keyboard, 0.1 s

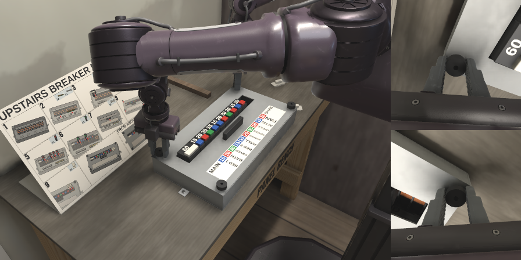R 139 670 1029, 0 100 0, 1 0 100, 26. L -107 671 693, -1 100 -1, 95 1 -31, 26. Base. Camera 1572, -1 65 76, 100 1 0

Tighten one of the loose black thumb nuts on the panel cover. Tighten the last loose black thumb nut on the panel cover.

R> e13 x26 L> d1 f1 e13 x26
